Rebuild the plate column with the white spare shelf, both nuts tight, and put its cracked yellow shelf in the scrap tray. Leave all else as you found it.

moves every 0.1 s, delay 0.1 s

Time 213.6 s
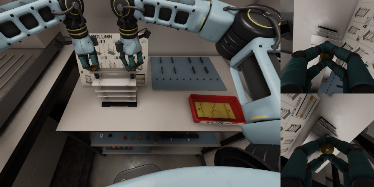C552 R492581347500600500554500416000t519495630i519507630m481504629r481498629e562533317 L451581348500600500484500599000t520501628i519495629m481497629r481503629e413532281

R501499499500575500500 L500499499501575500500
R501499499500575500500e499491497 L499499499501575500500
R501499498500575500500 L499499499500576500500
R501499498500575500500 L499499499500575500500
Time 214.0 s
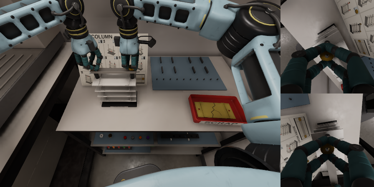C552 R492581348500600500476500403000t519495630i519507630m481504629r481498629e562531317 L451581348500600500561500579000t520501628i519495630m481497629r481503629e412533281

R501499498500575500500 L499499499500575500500
R501499498500575500500t500510495i500485493m500488493r500512494 L499498499500575500500t499495498i500513493m500510494r500487493
R501498498500576500500t500502498i500494497m500497497r500502498 L500498499500575500500t499502500i500504497m500502498r500496497
R501498498500551500500t499493500i500504500m500507501r500491501 Lt499510503i500494501m500492502r500506501
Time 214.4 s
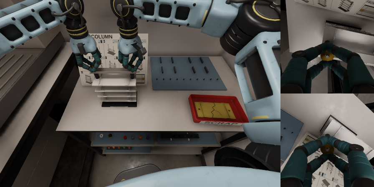C552 R492581348500600500413500452000t519495630i519507630m481504629r481498629e562528316 L451581348500600500600500509000t520501628i519496629m481498629r481504630e412535282

R501498498500508500500t499490501i500507501m500510502r500487502 L500498499500507499500t499513503i500490502m500488503r500510501
R501498498500465501500t499491501i500508501m500511502r500486502 L500498499500465500500t499513503i500488503m500487503r500512502
R501499498500439501500t500493501i500507501m500510502r500488502 L501499499500439500500t499510502i500490502m500488502r500510501
R501500499500428500500t500497500i500503500m500505501r500492501 L501499499500429500500t499504501i500495501m500494501r500507501e503494500
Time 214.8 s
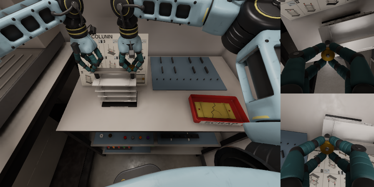C552 R492580348500600500402500478009t519487631i519512631m481512630r481489630e562527316 L451580348500600500598500481008t519513631i519488631m481489631r481512631e412535282

R500500499500426500500t500500499m500501500r500499500 L501499499500426500500t500499500i500499500m500499500r500501500
R500499499500425500500t500501500i500499500m500498500r500502500 L500499499501425500500i500502500m500502500r500498500
R500499498500425500500m500498500e498505502 L500500498500425500500
R500499499500425500500 L500499498500425500500
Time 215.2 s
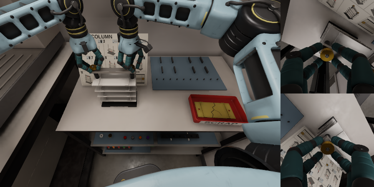C552 R492580347500600500447500415014t519485631i519515631m481516631r481483631e562530317 L451580348501600500583500556015t518516631i519484631m481484631r481517631e412533282

R500500499500425500500 L500499498500425500500
R500500499500425500500r500501500 L501499499500425500500
R500500498501425500500 L500500499500425501500
R501499498501425500500 L500500499500425501500
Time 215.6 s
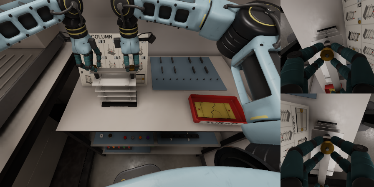C552 R492580348500600499525499403013t519485631i519515631m481515631r481485631e562532317 L451580348501600500515500599013t519515631i519485631m481485631r481515631e412532281

R501499498501425500500 L500499499500425500500
R501499499500425500500 L501499498500425500500
R500499499500425500500 L501499498500424500500
R500500499500425500500t500505500i500495500m500495500r500505500 L500499498500424500500t500494500i500506500m500506500r500494500e505492500
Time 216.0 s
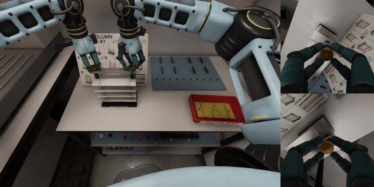C552 R492580347500600500588500453013t519485631i519515631m481514631r481485631e562534318 L451580348500600500438500579013t519515631i519486631m481485631r481515631e413530281

R500500499500424500500 L500499499500425500500
R501500499500424500500t500506500m500495500 L500500499500425500500t500494500i500506500m500506500r500494500
R501500498500425500500t500506500i500495500m500495500r500505500e499503501 L500500499500425500500t500494500i500506500m500506500r500494500
Rt500504500i500495500m500495500r500505500 L500500499500449500500t500499500i500501500m500506500r500494500
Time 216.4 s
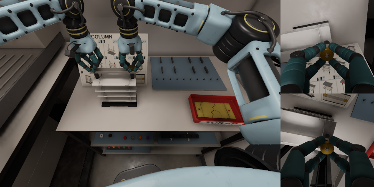C552 R492580348500600500597500522006t519489631i519511631m481511631r481489631e562536318 L451580348499600500402499518004t519510631i519490632m481489632r481511631e414528280

R500501499500493500500t500499500i500501500m500495500r500502500 L500500499500493500500t500495497i500507496m500508496r500493496
R500501499500535500500t500505498i500492497m500492497r500508497 L500501499500535500500t500491495i500514492m500514492r500487493
R500500499500561500500t500511496i500484493m500486493r500515493 L500500499500561500500t500489494i500517491m500516490r500485491
R500500499500572500500t500515493i500479490m500481489r500520490 L500499499500571500500t500488495i500519491m500517491r500483491
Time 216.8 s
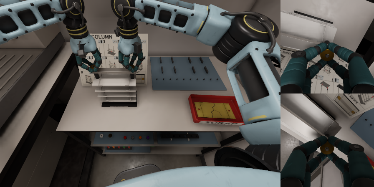C552 R492581348500600500582500557001t519492631i519509631m481507632r481492631e562536318 L451581348499600500402499480000t519507630i519493631m481494631r481506631e414527281

R500499498500574500500i500481490 L500499499500574500500t499489495i500519491m500518491r500483491
R500499498500575500500i500481490m500481490r500518490 L500499499500575500500
R500499499500575500500t499512494 L499499499500575500500i500519490
R500499499501575500500e498492498 L500499499500576500500m500518490r500483491
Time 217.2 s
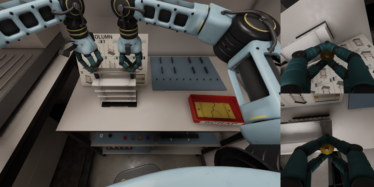C552 R492581348500600500598500483000t520496630i519507631m481505631r481494631e562535318 L451581348500600500417500555000t519504630i519493631m481494631r481506630e413530281

R500499499501576500500 L499499499500576500500
R500499499500576500500 L500499499500575500500
R500499499500576500500 L499499499500575500500
R501499499500575500500 L500499499500575500500e500502500
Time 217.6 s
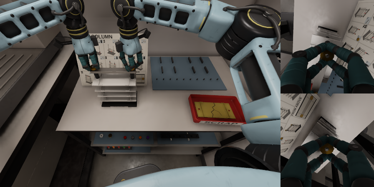C552 R492581348500600500554500416000t520496630i519507631m481503630r481497629e562532318 L451581348500600500484500599000t519505630i519494631m481494631r481506630e413532282

R501499499500575500500 L500499499500575499500
R501499499500575500500 L500499499500575499500
R501499499500575500500 L500499499500575499500
R501499499500575500500 L500499499501575500500
